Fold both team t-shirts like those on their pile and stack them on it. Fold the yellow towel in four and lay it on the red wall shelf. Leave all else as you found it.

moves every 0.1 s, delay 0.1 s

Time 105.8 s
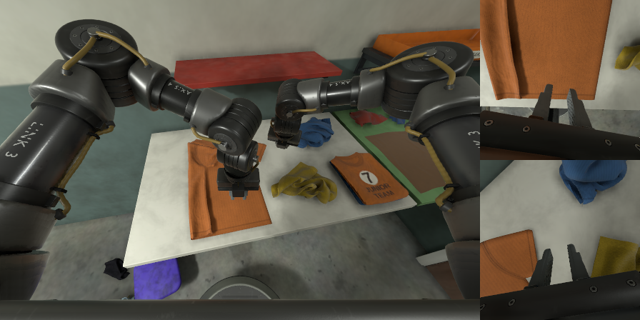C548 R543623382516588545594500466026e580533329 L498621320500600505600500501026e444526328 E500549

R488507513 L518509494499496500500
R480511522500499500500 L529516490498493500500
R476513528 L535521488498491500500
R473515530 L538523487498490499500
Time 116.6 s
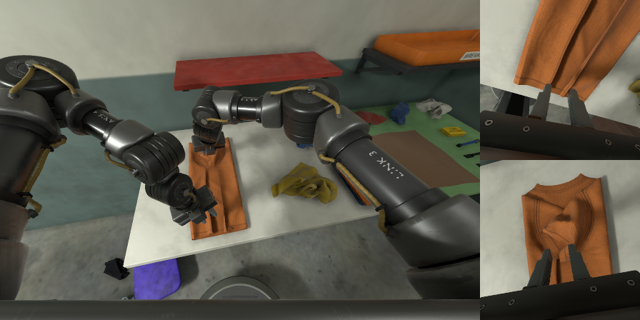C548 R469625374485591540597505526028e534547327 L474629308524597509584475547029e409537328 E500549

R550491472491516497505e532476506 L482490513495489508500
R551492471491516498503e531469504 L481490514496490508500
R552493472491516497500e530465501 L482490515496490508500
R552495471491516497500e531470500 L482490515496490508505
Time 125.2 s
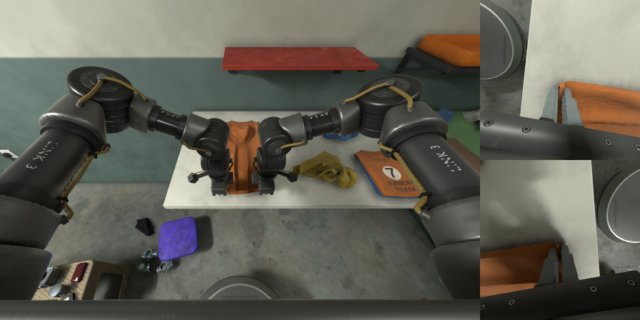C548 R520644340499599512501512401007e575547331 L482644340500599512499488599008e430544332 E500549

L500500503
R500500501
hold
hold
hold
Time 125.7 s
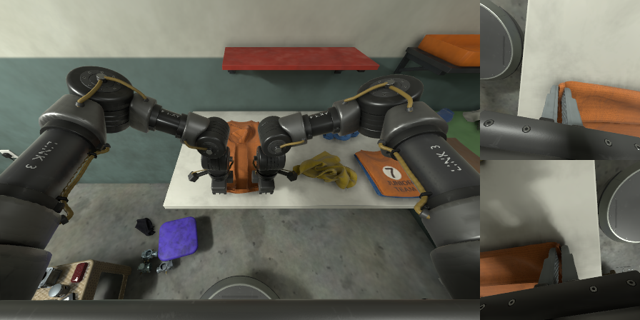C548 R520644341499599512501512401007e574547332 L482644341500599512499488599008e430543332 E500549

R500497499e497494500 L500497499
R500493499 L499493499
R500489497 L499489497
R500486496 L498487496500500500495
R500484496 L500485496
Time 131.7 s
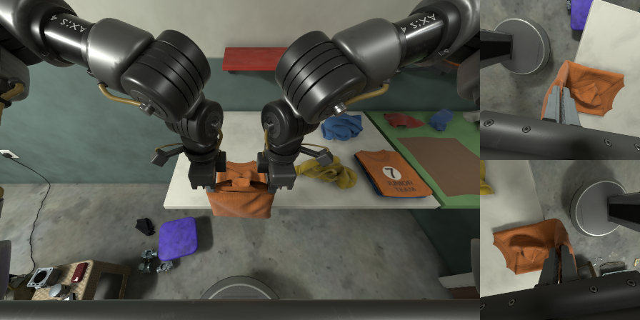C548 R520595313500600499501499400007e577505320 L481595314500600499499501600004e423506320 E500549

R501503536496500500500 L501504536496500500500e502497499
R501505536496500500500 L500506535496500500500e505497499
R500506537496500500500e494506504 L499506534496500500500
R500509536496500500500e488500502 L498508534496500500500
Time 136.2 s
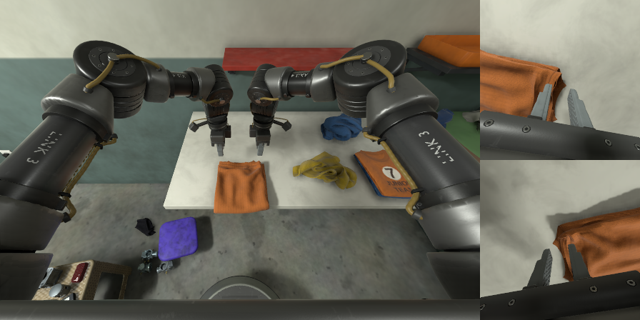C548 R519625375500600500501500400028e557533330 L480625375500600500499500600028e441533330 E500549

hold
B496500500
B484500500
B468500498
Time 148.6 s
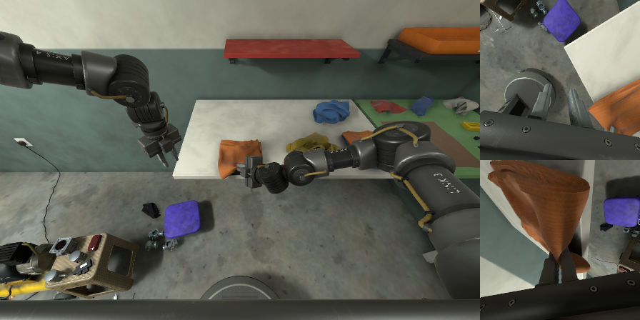C548 R498635364451558565500575434006e594569325 L438613350500600500569500573028e395515316 E500549

R499470507493500499500
R500472508492500499500
R501472510491500499500
R501472512491500500490
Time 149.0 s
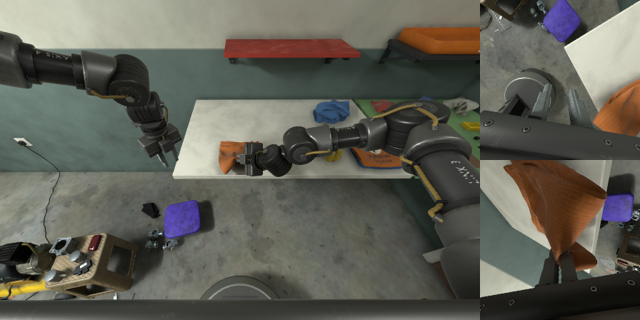C548 R498624366451564560501569427006e593556327 L438613350500600500569500573028e395515316 E500549

R501474513491500500500e496472502
R501480511493500500500e496477501
R500486508495500500500
hold
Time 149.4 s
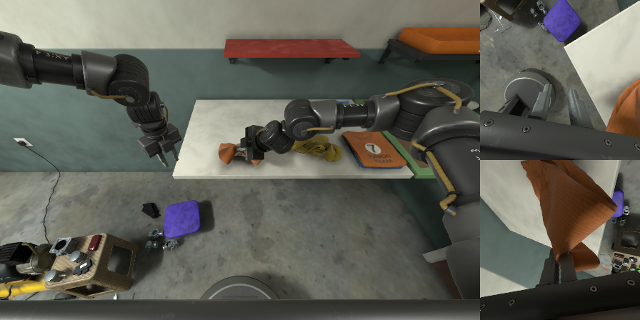C548 R498614371451570552501560420005e592545328 L438613350500600500569500573028e395515316 E500549

R500497501 L500500500
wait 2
R500500500
hold
R500497501499500500500
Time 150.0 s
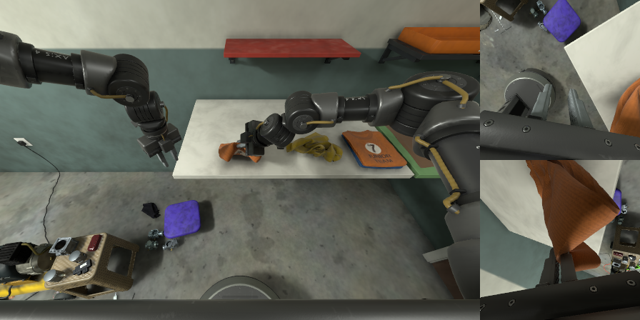C548 R498612372451571551501558419005e591543328 L438613350500600500569500573028e395515316 E500549

R500488503497500500500
R501477505494500500500
R503466506490500500500
R505459505487500500500
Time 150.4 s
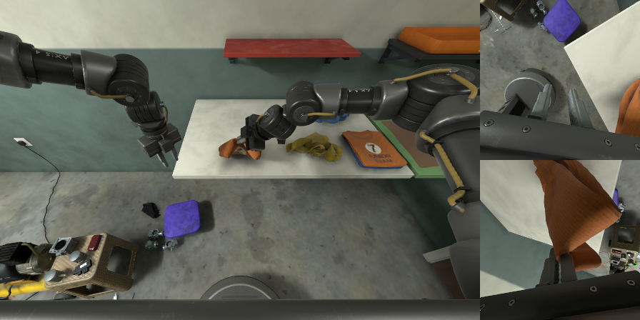C548 R498606373451574547501554416005e591540328 L438613350500600500569500573028e395515316 E500549

R506456501486500499500e496465495
R508459496486498498500e496466494
R509462493488492497500e498468493
R511467489490487496500
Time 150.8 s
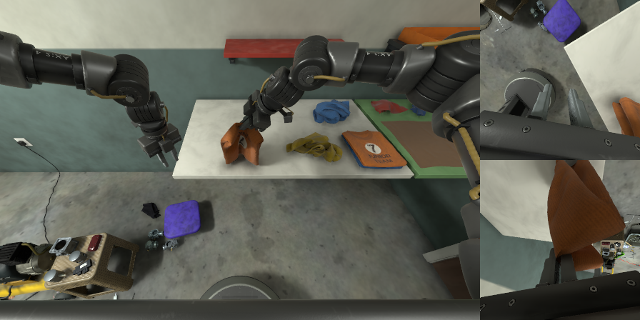C548 R501590373452582532503538407005e590528326 L438613350500600500569500573028e395515316 E500549

R513469486492484495500
R515472481492483495500
R518475477492482495500
R519480476492482495500
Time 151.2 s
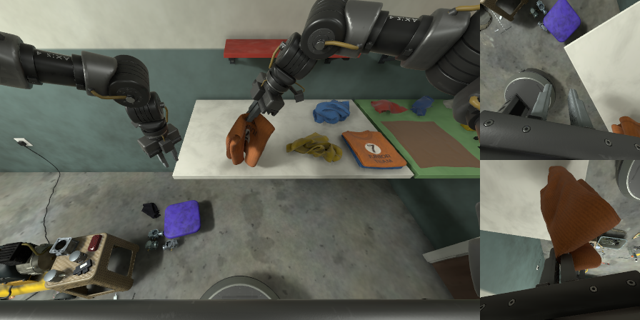C548 R506579367452587512525526407005e590518323 L438613350500600500569500573028e395515316 E500549

R517486479494482495500
R513492484496482495500
R510496488498481496500
R510499490499480496500
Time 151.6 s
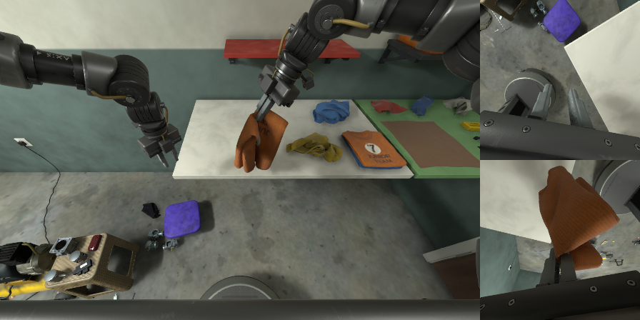C548 R512574360457590495548518414005e590512320 L438613350500600500569500573028e395515316 E500549

R510499491499480496500
R512499490499481496500
R513499490499481496500
R513499490499481496500
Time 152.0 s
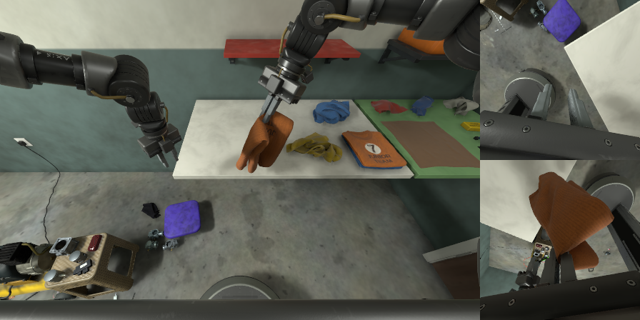C548 R517573356464592483569514429004e585507319 L438613350500600500569500573028e395515316 E500549

R513499490499481496500e484483493
R513499490499481497500
R514498490500481497500
R514498490500480497500
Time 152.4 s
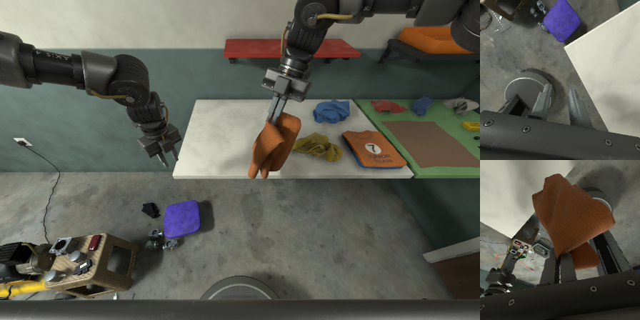C548 R522573352474593474585510449004e580501317 L438613350500600500569500573028e395515316 E500549

R515498491499480496500
R514499491499481496500
R514499492499481496500
R514498492499481496500
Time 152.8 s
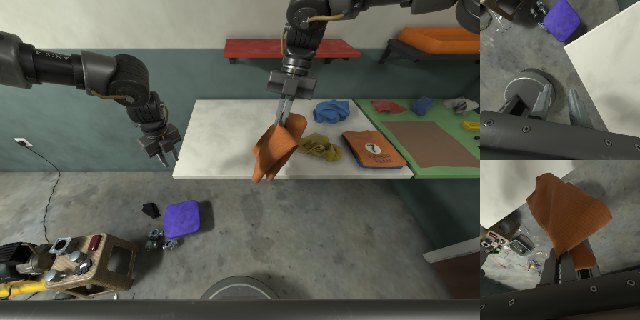C548 R527572349484594469595506470004e573496315 L438613350500600500569500573028e395515316 E500549

R515498493499481496500
R516498494500481496500
R516498495500480496500
R517499495500480496500e486492493
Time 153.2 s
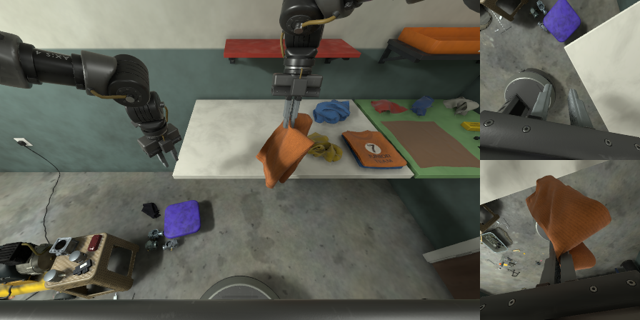C548 R532572347497594466600501495004e565491311 L438613350500600500569500573028e395515316 E500549

R517499494501481496500e490493494
R518500494501481497500
R519499494501481497500
R519497493501480497500e498491492
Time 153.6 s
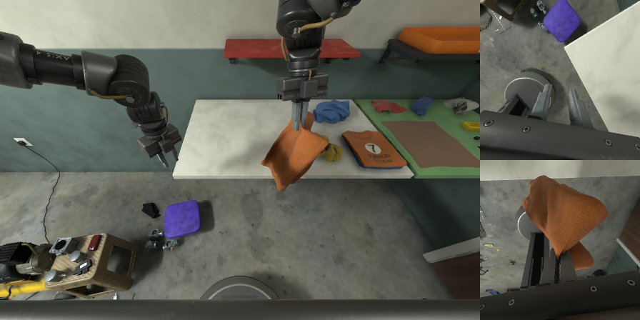C548 R540572344511594468597496524004e561487309 L438613350500600500569500573028e395515316 E500549

R520497493501481496500
R520497495501481496500
R520498496501481496500e502492492
R518497497501480496500e505493494
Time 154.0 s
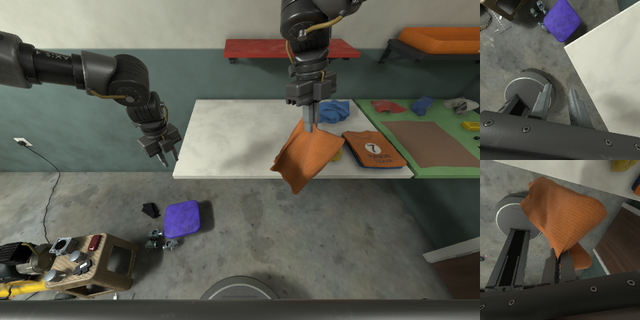C548 R547571342522594473589492545004e561484305 L438613350500600500569500573028e395515316 E500549

R518497497501481496500e505493493
R518498498501481496500e503491491
R516498499501481497500e502490489
R515497500501481497500e504490490
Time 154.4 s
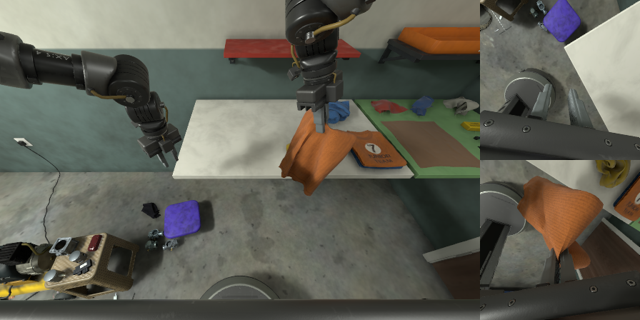C548 R555570341534593483572487569004e563481302 L438613350500600500569500573028e395515316 E500549

R516497500502481496500e510493492
R518497501504481495500e515495493
R520497502505481495500
R520497502505482494500
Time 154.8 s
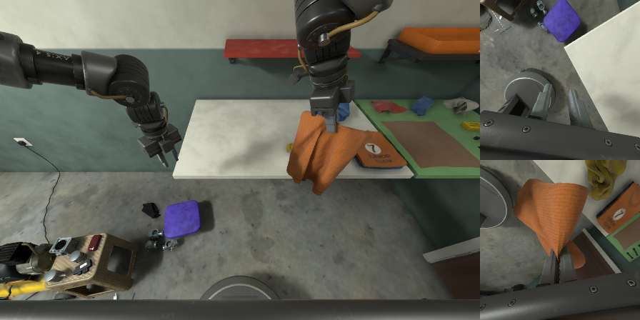C548 R561569342542591496551480584004e566478299 L438613350500600500569500573028e395515316 E500549

R519497501506483494500
R518497501506483494500e519495491
R518496502506482495500e524497493
R518496503505482495500
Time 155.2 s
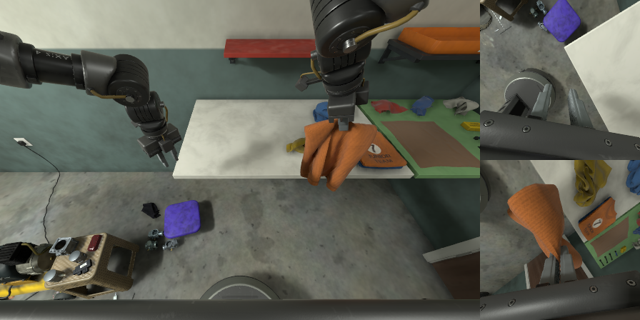C548 R569568342547587513528471591004e572475295 L439613350501600500569500573028e395515316 E500549

R517496504506482495500
R515496503506484495500
R510495502505487495500
R506496501503491497500
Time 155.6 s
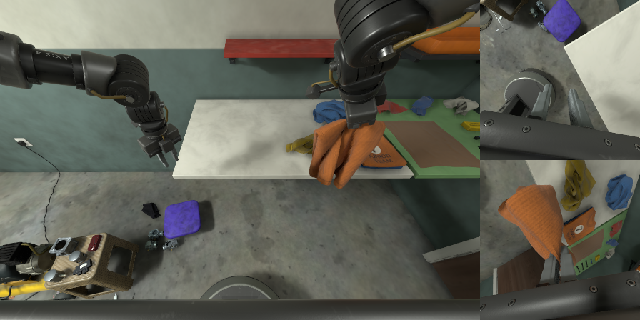C548 R575567344548582531505463593004e579474292 L438613350500600500569500573028e395515316 E500549

hold
hold
hold
hold
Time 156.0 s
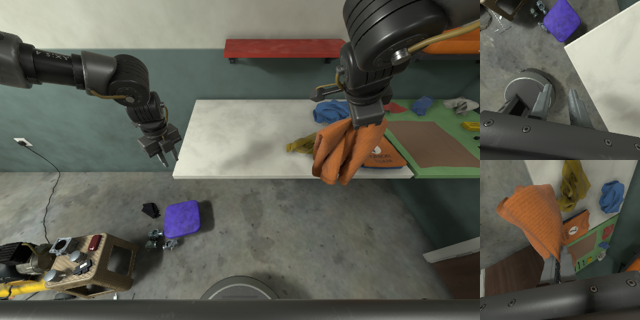C548 R576566344547581535499461592004e582473290 L438613350500600500569500573028e395515316 E500549

hold
hold
hold
hold
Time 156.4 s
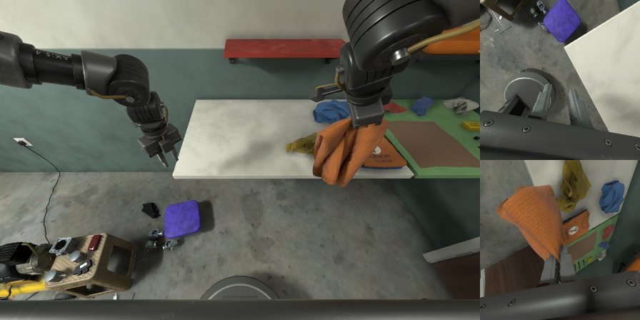C548 R576566344547581535499461592004e582473290 L438613350500600500569500573028e395515316 E500549

hold
hold
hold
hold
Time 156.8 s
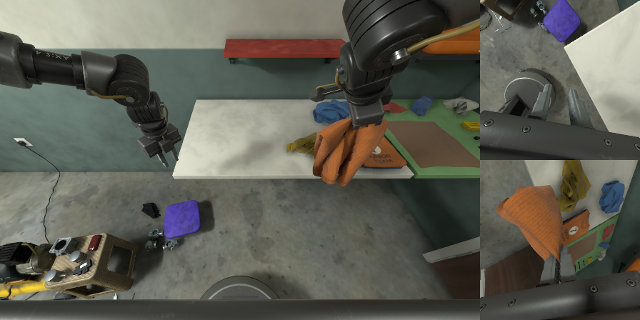C548 R576566344547581535499461592004e582473290 L438613350500600500569500573028e395515316 E500549

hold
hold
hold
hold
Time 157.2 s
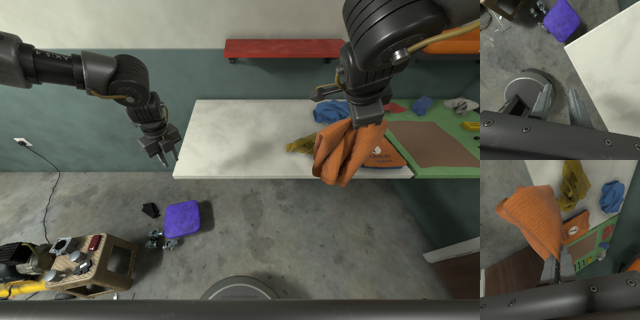C548 R576566344547581535499461592004e581473290 L438613350500600500569500573028e395515316 E500549

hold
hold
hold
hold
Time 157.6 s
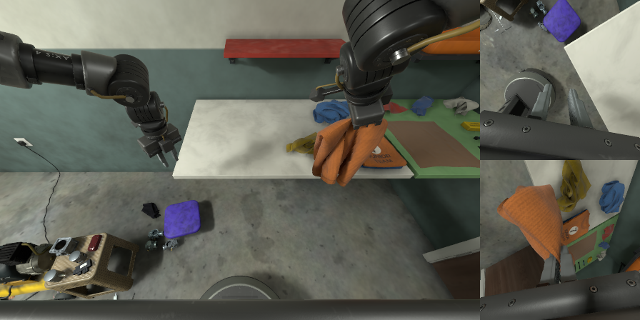C548 R576566344547581535499461592004e581473290 L438613350500600500569500573028e395515316 E500549

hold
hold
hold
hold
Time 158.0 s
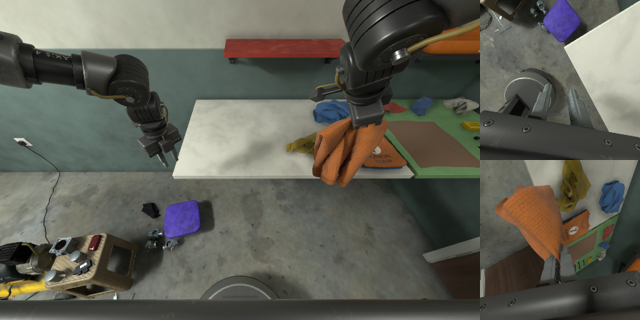C548 R576566344547581535499461592004e582473290 L438613350500600500569500573028e395515316 E500549

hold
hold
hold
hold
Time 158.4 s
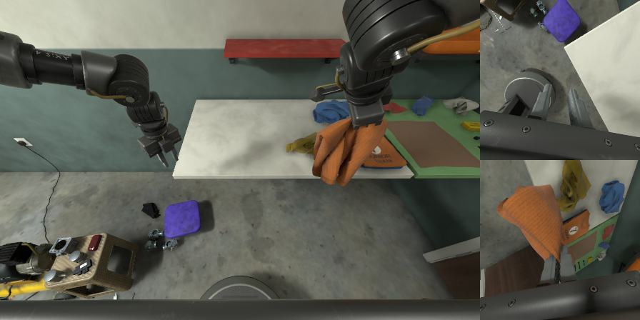C548 R576566344547581535499461592004e582473290 L438613350500600500569500573028e395515316 E500549

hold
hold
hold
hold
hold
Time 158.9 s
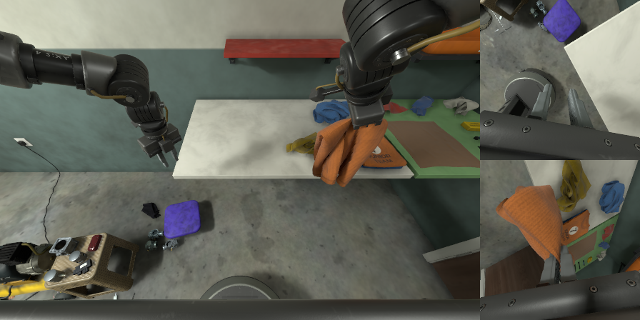C548 R576566344547581535499461592004e582473290 L438613350500600500569500573028e395515316 E500549

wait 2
R491499507502499501500
R480499515503498502500
R467499526505498503500
R460500534507497504500
R456500540508497505500e472509516
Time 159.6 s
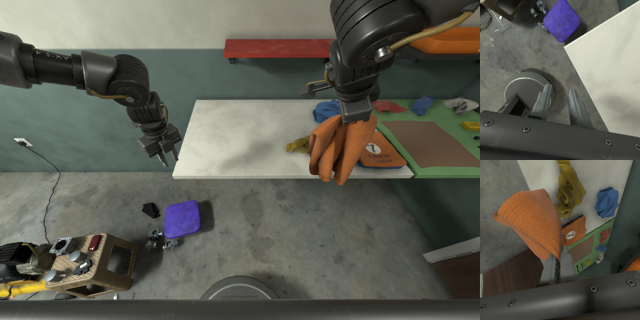C548 R569566349545581538499458591004e577474293 L438613350500600500569500573028e394515316 E500549

R458501542509497506500e475512518
R460501543509497506500e483518523
R464502543509496506500e487521524
R467502545509496505500
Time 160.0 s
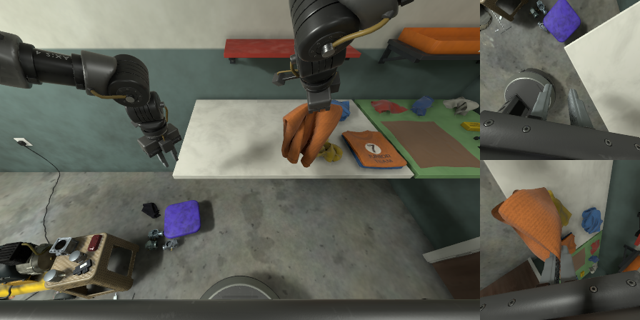C548 R553566365538579548499449586004e568479300 L438613350500600500569500573028e395515316 E500549

R468503547510496504500
R470503546510497503500e483523521
R473504546510497503500e487527523
R476505545509497503500e491531524
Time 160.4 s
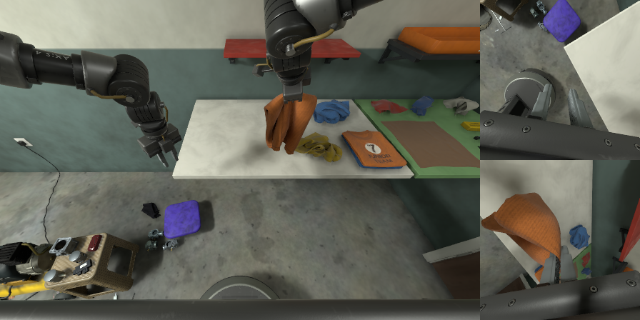C548 R540567383531575558499439579004e561487309 L438613350500600500569500573028e395515316 E500549

R479507545509496503500e492532522
R479508545510496504500e492534522
R479509544511496504500e492534520
R481514537511496504500
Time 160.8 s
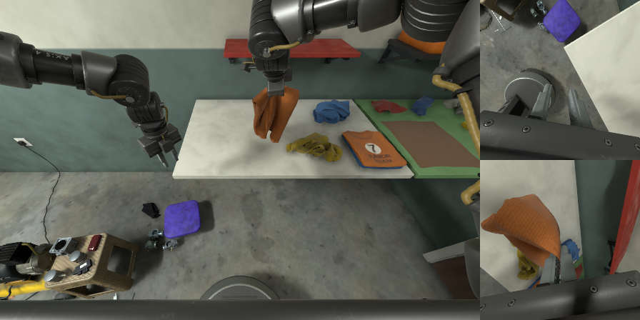C548 R531570400525569567498431572004e557499317 L438613350500600500569500573028e395515316 E500549

R486521527512496503500
R491529514509497503500e504527514
R495533504506499502500e505529514
R498535498504500501500e504526511
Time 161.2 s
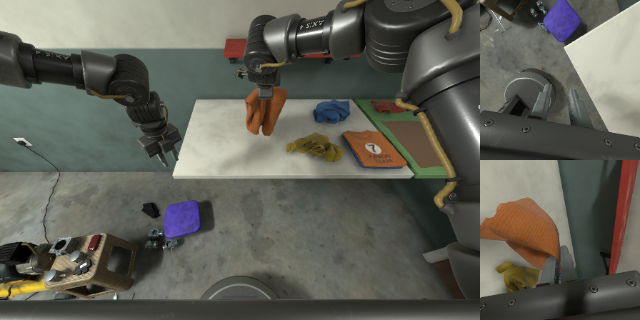C548 R525578411519561577499422562004e555511323 L438613350500600500569500573028e395515316 E500549

R498535495504500500500e500522508
R498533492
R497531489502500500500
R499530485502500500500
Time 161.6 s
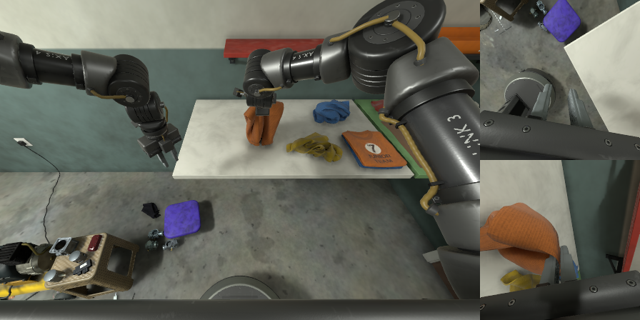C548 R524591410519557580499419559004e556520327 L438613350500600500569500573028e395515316 E500549

R500530482502500500500
R501528480502500500500e505521506
R501527478502500500500e506523506
R500525476e502521505
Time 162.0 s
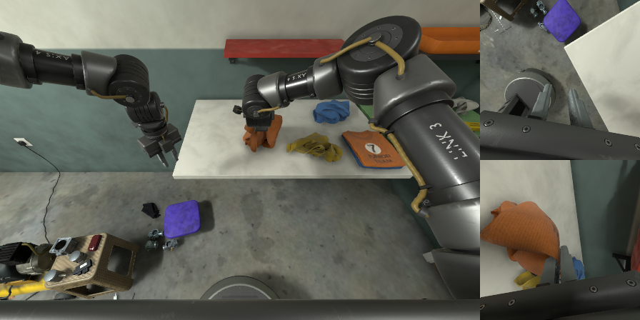C548 R524603404519556581499418557004e556527329 L438613350500600500569500573028e395515316 E500549

R500524475502500500500
R500524475
R501523476502500500500e489512501
R501522477
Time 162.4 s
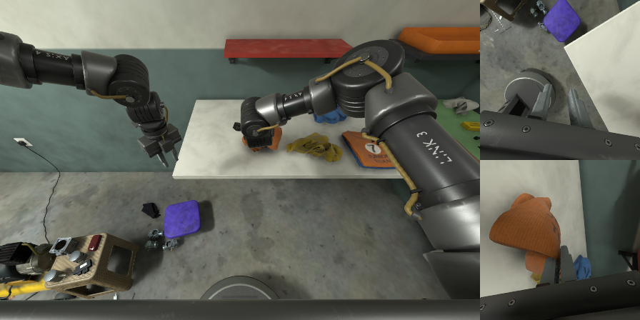C548 R524613394518554582499416555004e556534330 L438613350500600500569500573028e395515316 E500549

R501521476499500499500
R500522475
R500522475498501500500e484510499
R500522474498501500500e478505497
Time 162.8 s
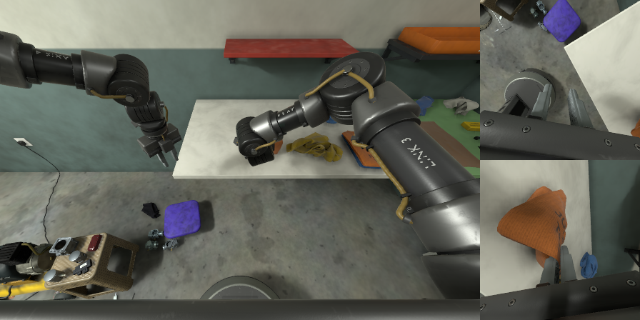C548 R524620386518554582499417555004e553539331 L438613350500600500569500573028e395515316 E500549

R501521473e479507497
R501519472498500500500e481507497
R502518473497500500500e480504496
R501517476496500500500
